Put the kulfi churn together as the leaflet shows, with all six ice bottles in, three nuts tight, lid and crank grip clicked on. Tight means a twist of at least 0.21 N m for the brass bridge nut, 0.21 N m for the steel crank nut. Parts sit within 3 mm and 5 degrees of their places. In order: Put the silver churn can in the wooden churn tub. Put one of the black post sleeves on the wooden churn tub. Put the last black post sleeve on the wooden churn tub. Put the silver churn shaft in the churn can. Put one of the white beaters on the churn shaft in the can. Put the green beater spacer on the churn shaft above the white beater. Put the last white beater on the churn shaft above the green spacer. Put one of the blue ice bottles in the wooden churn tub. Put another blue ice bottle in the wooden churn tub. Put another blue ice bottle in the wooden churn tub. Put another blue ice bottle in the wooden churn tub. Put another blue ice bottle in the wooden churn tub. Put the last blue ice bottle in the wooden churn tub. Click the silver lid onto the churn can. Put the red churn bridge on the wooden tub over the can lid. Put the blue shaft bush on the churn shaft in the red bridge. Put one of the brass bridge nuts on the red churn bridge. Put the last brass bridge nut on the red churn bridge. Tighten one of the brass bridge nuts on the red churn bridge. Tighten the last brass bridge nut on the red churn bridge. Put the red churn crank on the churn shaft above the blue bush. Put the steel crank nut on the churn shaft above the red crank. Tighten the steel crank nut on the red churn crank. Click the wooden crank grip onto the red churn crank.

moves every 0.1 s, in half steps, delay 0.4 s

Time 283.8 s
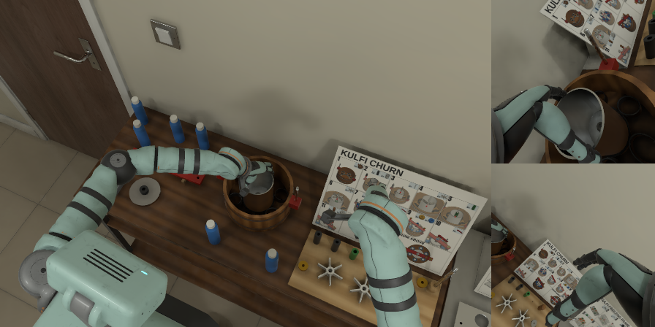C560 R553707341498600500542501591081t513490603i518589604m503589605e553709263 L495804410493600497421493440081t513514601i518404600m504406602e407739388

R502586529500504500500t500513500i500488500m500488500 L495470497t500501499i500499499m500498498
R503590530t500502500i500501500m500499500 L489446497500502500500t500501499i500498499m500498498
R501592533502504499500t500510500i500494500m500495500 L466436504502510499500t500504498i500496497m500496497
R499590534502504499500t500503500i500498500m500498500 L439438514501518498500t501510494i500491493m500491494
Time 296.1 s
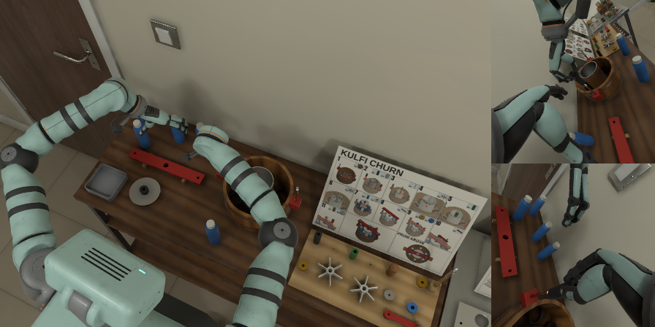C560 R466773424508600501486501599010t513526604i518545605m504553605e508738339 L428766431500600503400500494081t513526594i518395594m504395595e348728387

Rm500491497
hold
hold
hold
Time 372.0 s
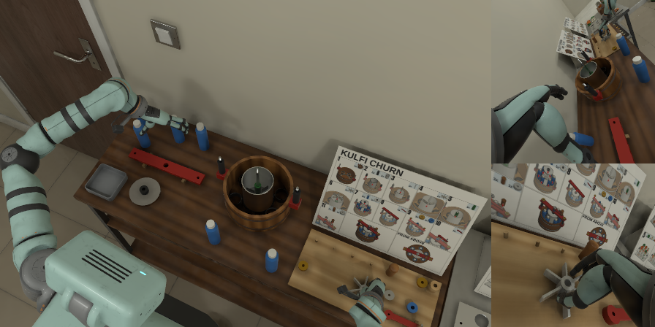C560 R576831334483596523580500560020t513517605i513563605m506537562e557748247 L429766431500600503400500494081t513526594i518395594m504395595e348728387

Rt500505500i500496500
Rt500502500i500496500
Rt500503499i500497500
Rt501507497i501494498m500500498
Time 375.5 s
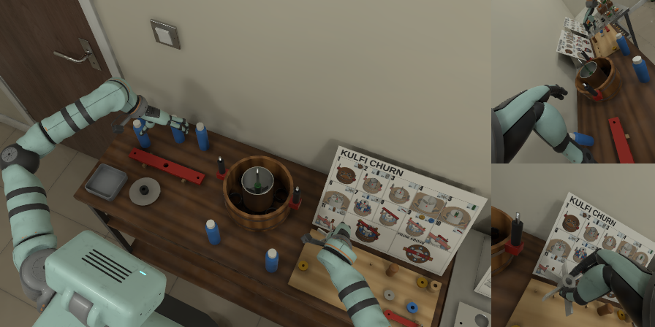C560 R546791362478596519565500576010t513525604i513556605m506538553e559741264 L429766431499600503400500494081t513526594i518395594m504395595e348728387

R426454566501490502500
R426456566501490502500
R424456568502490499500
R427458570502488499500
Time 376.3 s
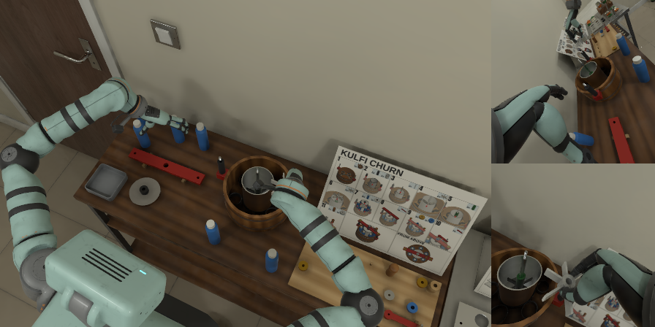C560 R514773393475596514552501585010t513525604i513556605m506538553e550742303 L428766431500600503400500494081t513526594i518395594m504395595e348728387

R482528518502494499500
R497522503
hold
R501498496502500501500
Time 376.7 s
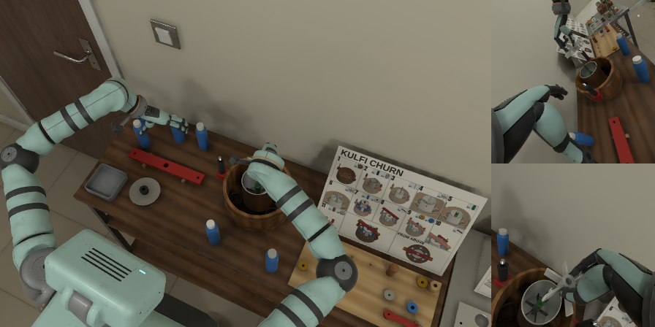C560 R498768408474596511544501590010t513525604i513556605m506538553e538740320 L428766431500600503400500494081t513526594i518395594m504395595e348728387

hold
hold
hold
Rt502509497i501490497
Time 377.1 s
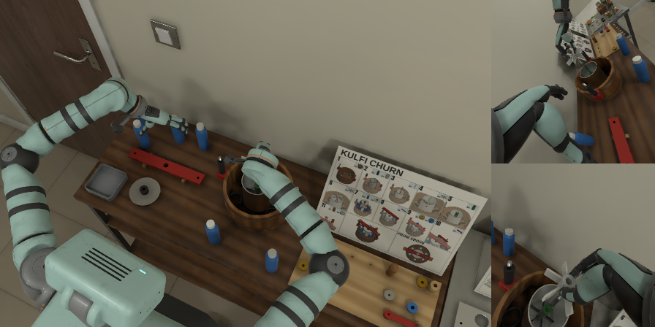C560 R495772411474596511541501591010t513525604i513556605m506538553e536743322 L428766431500600503400500494081t513526594i518395594m504395595e348728387

R505498496
hold
R503496495
hold
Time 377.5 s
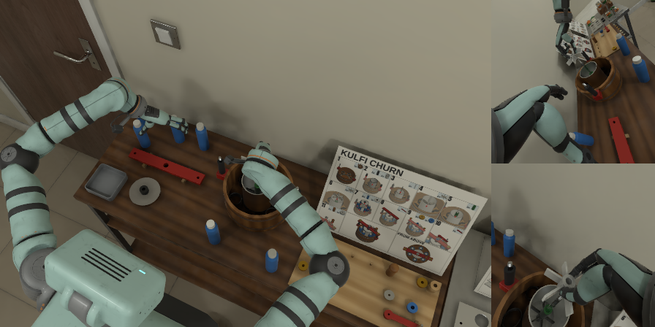C560 R495772411473596512541500591010t513525604i513556605m506538553e536743322 L428766431500600503400500494081t513526594i518395594m504395595e348728387

hold
R505510494501500498500
R508522491503500497500
R508526491503500497500
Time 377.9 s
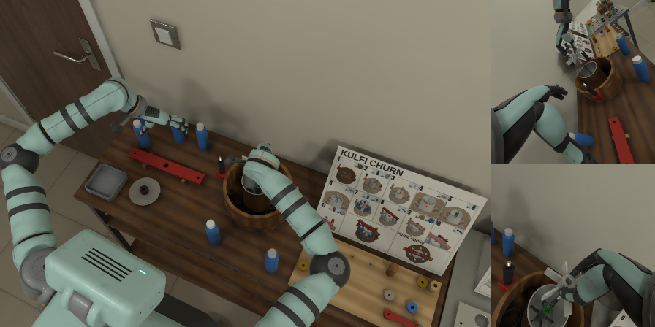C560 R496772411473596512541500591010t513524604i513556605m506538553e536743321 L428766431500600503400500494081t513526594i518395594m504395595e348728387

R504526493
R503524495
R499522498
R500518500
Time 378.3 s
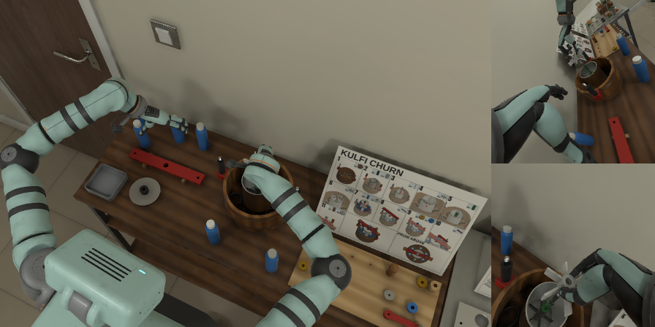C560 R497776410475596513541498591010t514524604i513556605m506538553e537745320 L428766431500600503400500494081t513526594i518395594m504395595e348728387

R499516498
R501522496
R501532496
R500544494t500510498
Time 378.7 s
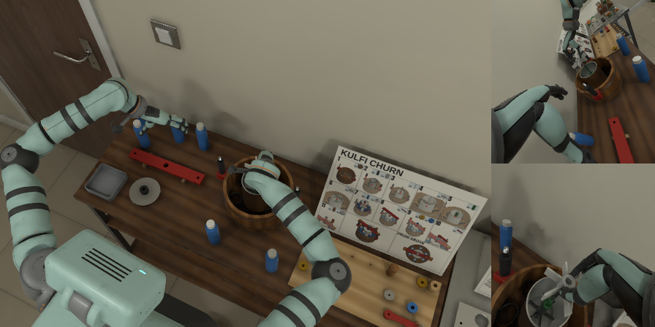C560 R497782410475596513541498591010t514524604i513556605m506538553e538749319 L428766431500600503400500494081t513526594i518395594m504395595e348728387

R498552494
R498552494
R498548494
R499534498
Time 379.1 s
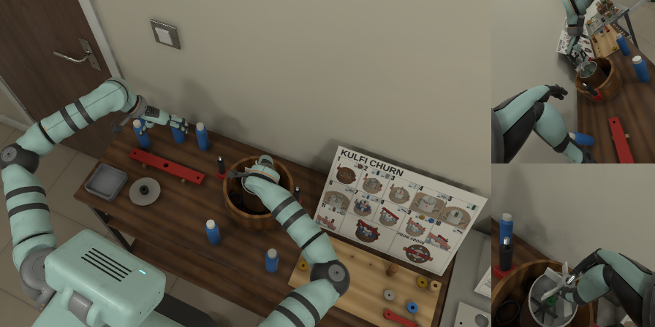C560 R497788410476596513541498591010t514524604i513556605m506538553e537752319 L428766431500600503400500494081t513526594i518395594m504395595e348728387

R500522500
R499510498
R499502498
hold
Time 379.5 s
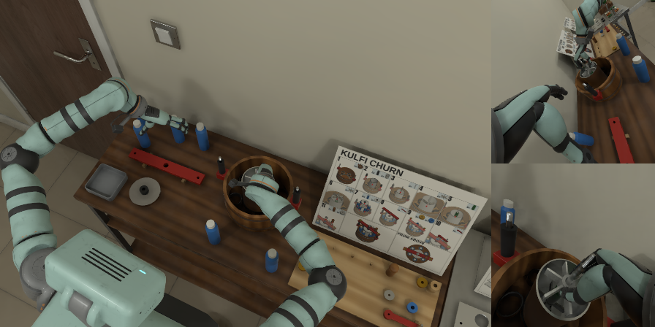C560 R497800409475596513541498591010t513524604i513556605m506538553e537759318 L428766431500600503400500494081t513526594i518395594m504395595e348728387

hold
hold
hold
hold
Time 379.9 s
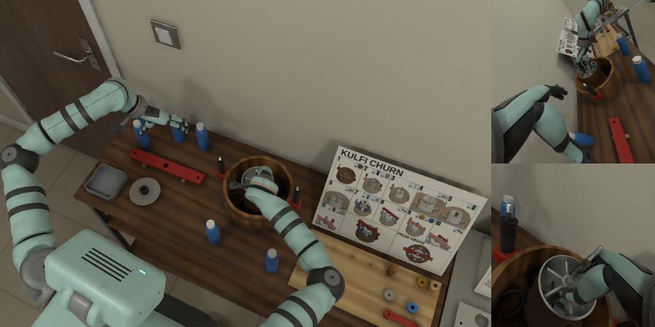C560 R497802410476596513541498591010t513524604i513556605m506538553e536761318 L428766431500600503400500494081t513526594i518395594m504395595e348728387

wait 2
Rt500505499i501495499
R501496498t500499500i500499500
Ri500501500
Rt500499500i500502500
Rt500498500i500502500
Rt500497500i500503500
Rt500494500i500505500m500499503
Ri500503500m500500505
Rm500500505
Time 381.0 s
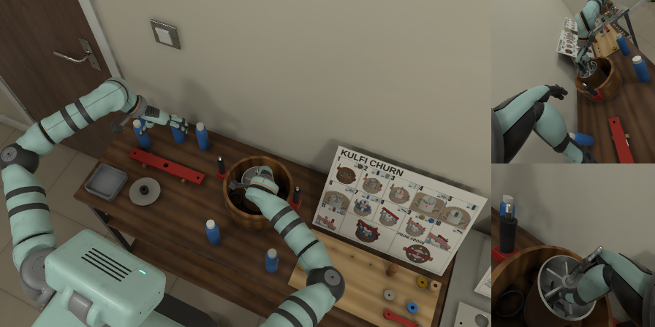C560 R497802410476596513541498591013t513522605i513558605m506538553e536761318 L428766431500600503400500494081t513526594i518395594m504395595e348728387

Rm500500505
Rm500499504
Rm499499504
R499496498
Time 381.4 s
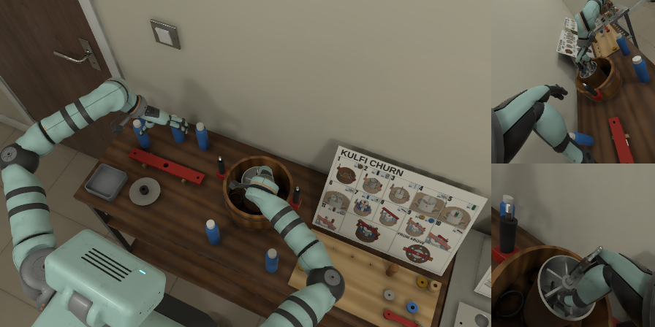C560 R497802410476596513541498591020t513517605i513562605m506537556e536761318 L428766431500600503400500494081t513526594i518395594m504395595e348728387

Rm500500501
R501482498
R501456496
R513440486501494498500
R536440473501484496500
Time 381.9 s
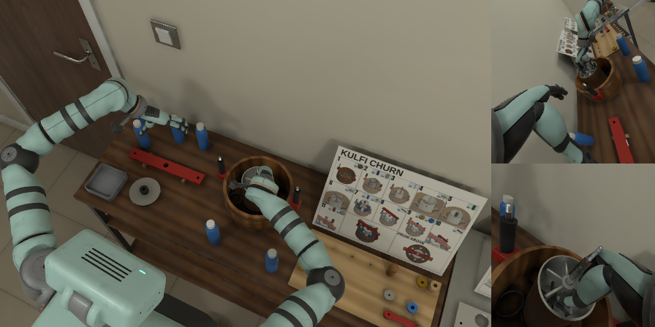C560 R497802410475596513541498591020t513516605i513562605m505536562e536761318 L428766431500600503400500494081t513526594i518395594m504395595e348728387

R554448463500476494500
R559456460500470492500
R564462456497466490500
R571464452497464490500
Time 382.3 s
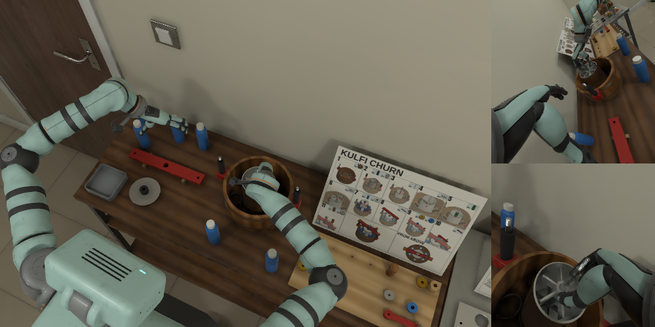C560 R498795409476596514539497592020t513516605i513562605m505537562e538757317 L428766431500600503400500494081t513526594i518395594m504395595e348728387

R577464450499464490500
R579462450499464488500
R579460450499464488500
R580460445499464490500
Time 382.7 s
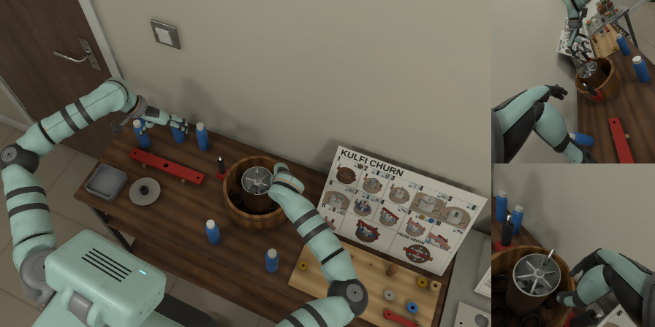C560 R511785401480598508518495598020t513516605i513562605m505537562e547751307 L428766431500600503400500494081t513526594i518395594m504395595e348728387

R581462443497464490500
R583462442497464490500
R578464448499466490500
R571466450499470490500
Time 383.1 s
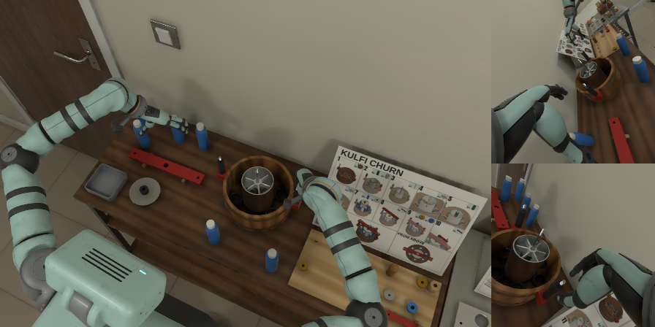C560 R528777390487599503491495599020t513516605i513562605m506537562e554746294 L428766431500600503400500494081t513526594i518395594m504395595e348728387

R558472458498476492500
R542480471498482494500
R523488485499490496500
R508494493
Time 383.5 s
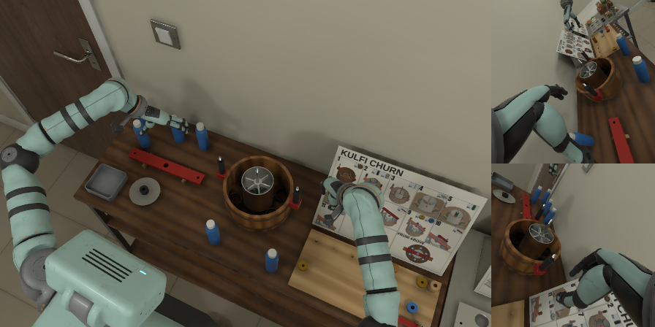C560 R546770378494600501464497593020t513516605i513562605m506537562e557742284 L429766431500600503400500494081t513526594i518395594m504395595e348728387

hold
hold
hold
hold
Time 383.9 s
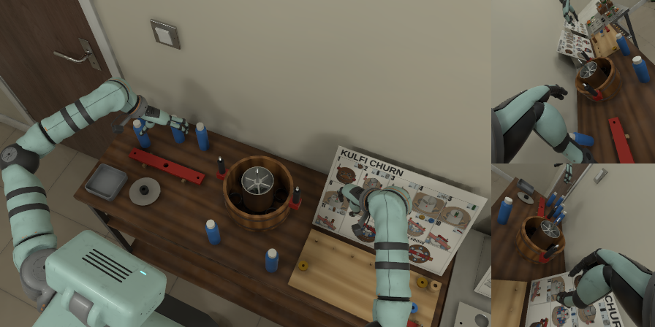C560 R555766372499600500452500588020t513516605i513562605m506537562e558740282 L429766431500600503400500494081t513526594i518395594m504395595e348728387

R498498499
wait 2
R497498497 B500501499
B503504489
B508511472
B513518456
B515521447
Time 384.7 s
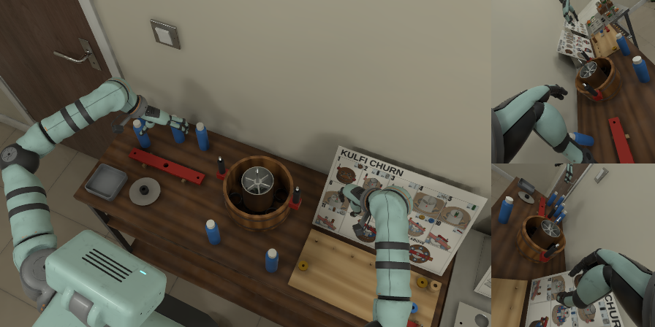C560 R556766372499600499452500588020t513516605i513562605m506537562e558740282 L429766431500600503400500494081t513526594i518395594m504395595e348728387

B515521447
B513518455
B509512470
hold
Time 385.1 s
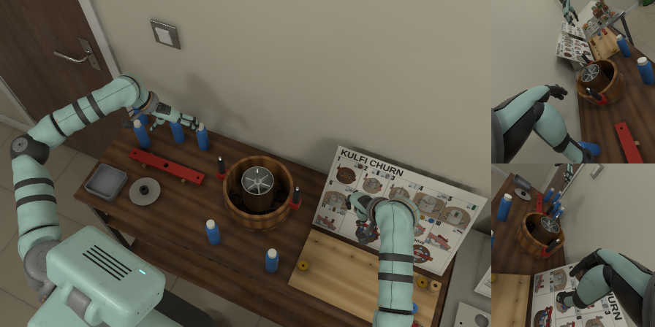C560 R560766365499600500459500591020t513516605i513562605m506537562e555740276 L438765434500600503400500502081t513526594i518395594m504395595e354729398

hold
hold
hold
hold
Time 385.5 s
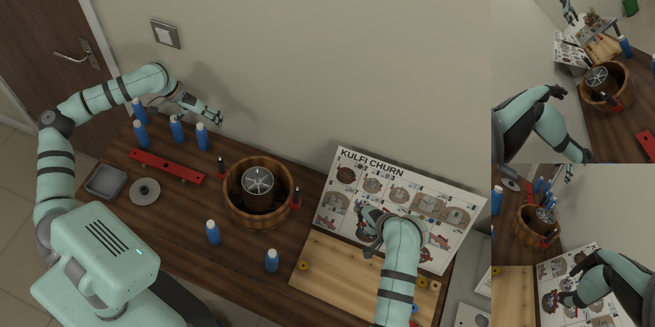C560 R565766357499600499471501596020t513516605i513562605m506537562e549740267 L454767442500600503401500515081t513526594i518395594m504395595e366728414

L495506512500492500500t500499500i500502501
L492512517500482500500t500494504i500507505m500506505
L490516522500474500500t500488507i500512508m500511508
L490520528500468500500i500512508m500512508
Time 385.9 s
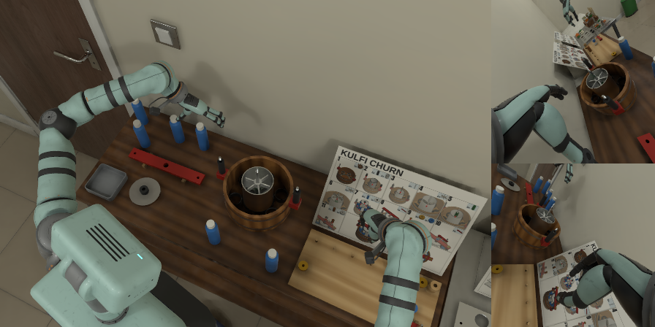C560 R566766354499600500472500596020t513516605i513562605m506537562e549740267 L455766440500600503401500515081t513526594i518395594m504395595e366728414

L489522533502466499500i500512507m500512506
L489524533502466499500t500496502i500513504m500512503
L489524533499464498500t500497502i500513503m500512502
L491524532499464498500t500495503i500509501m500510501
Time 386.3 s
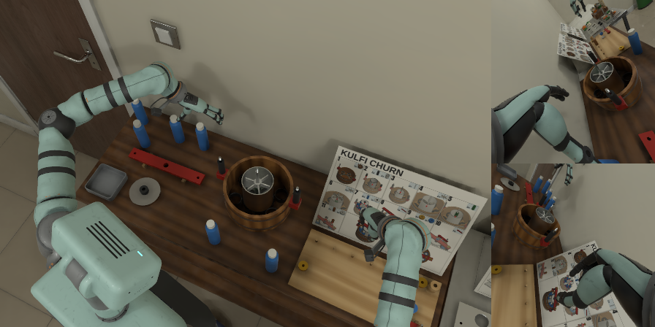C560 R566766355499600499471500596020t513516605i513562605m506537562e549740267 L454769444500600503400500503081t512521597i518401598m504399599e365729414

L490524528502466499500t500495502i500510500m500512500
L490524524502466499500t500490502i500510500m500512500
L490524522502464499500t500488501i500504500m500505500
L492524521500464500500t500488501i500504500m500504500
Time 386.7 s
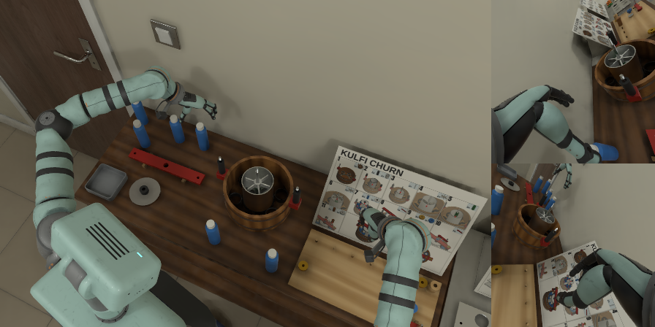C560 R566766355499600499471500596020t513516605i513562605m506537562e549740267 L451775452499600502403500476081t512513602i518417605m504415605e363730414

L494524521500466500500t500491500
L493526519502466501500t500493499
L493532519502466499500t501500500i500503500m500502500
L494538521500466500500t501491500i500508499m500505499e520508504
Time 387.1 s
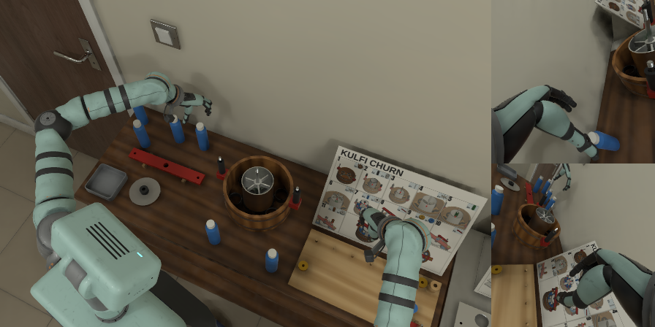C560 R566766355499600499471500596020t513516605i513562605m506537562e549740267 L449781458499600502413500451064t512504605i518428605m504428605e363730414

L493540519500466500500t500498500i500499500m500501500e524506505
L496536514502470499500t500493500i500503500m500502500e520512504
L496528507502478499500t499501499i500496500m500498500
L496518501500484500500m500498500
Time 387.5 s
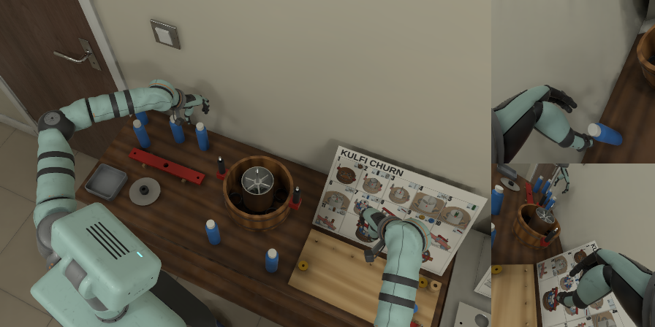C560 R566766355499600499471500596020t513516605i513562605m506537562e549740267 L448788463498600502429500430052t513494605i518430605m504429605e364731414

L498508499500492500500
Lt500501500
hold
hold
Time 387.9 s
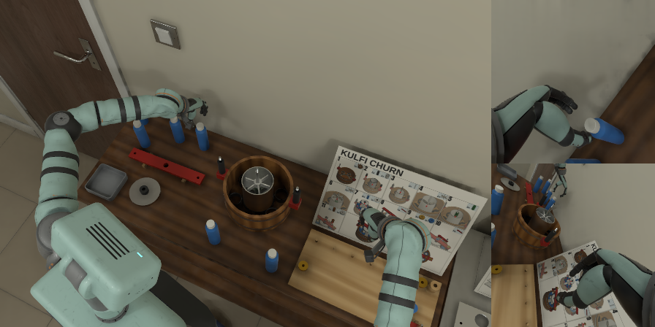C560 R566766355499600499471500596020t513516605i513562605m506537562e549740267 L447796466498600502446500416044t513489605i518433605m504432605e368733415

Lt500501500i500499500
Lt500505501i500494501m500497501
Lt500511501i500489501m500491501
Lt500516499i500484499m500485500
Lt501514498i500489499m500484500
Li500493498
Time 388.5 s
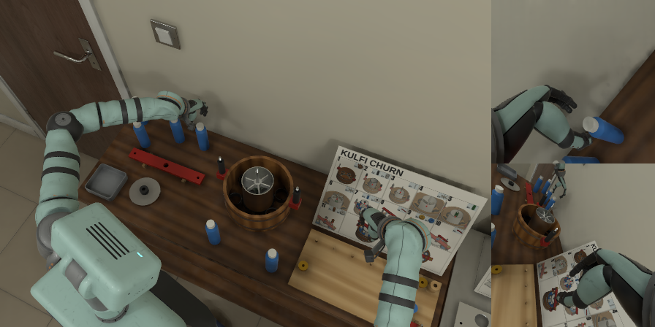C560 R566766355499600499471500596020t513516605i513562605m506537562e549740267 L447798466498600502449500414049t512492604i518430605m504430605e368734415

Li500496499
hold
hold
L501516496500498500500t500499500i500504501m500501499
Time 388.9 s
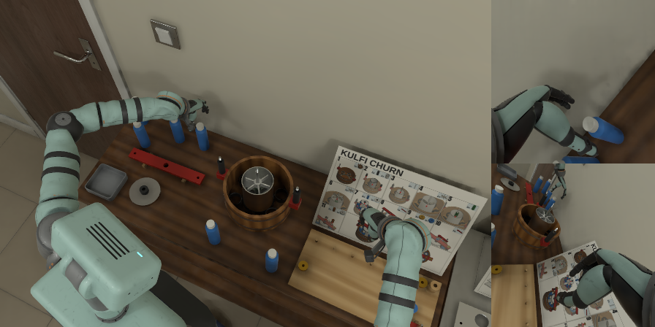C560 R566766355499600499471500596020t513516605i513562605m506537562e549740267 L447798466498600502449500414079t512506604i518414605m504416606e368734415

L500532494t500494501i500510501m500506499
L501532496501500502500t500489501i500512501m500511500
L501524496t499485501i500513500m500512500
L499512496t499487500i500512500m500512500
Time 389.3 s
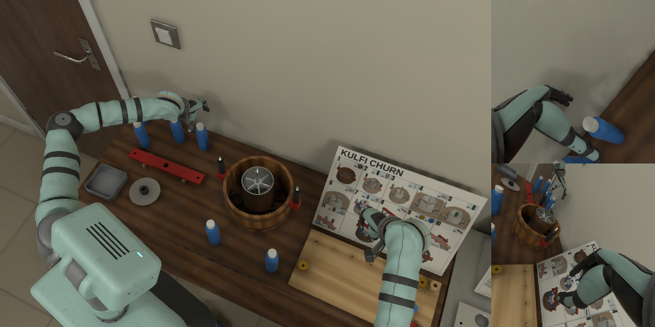C560 R566766355499600499471500596020t513516605i513562605m506537562e549740267 L447798467498600502449500414081t513510603i518410604m504411606e368734415

L499502498t500488500i500512500m500512500
Lt500495500i500505500m500511500
L498496499t500494500i500504500m500505500
Lt500499500i500501500m499500500
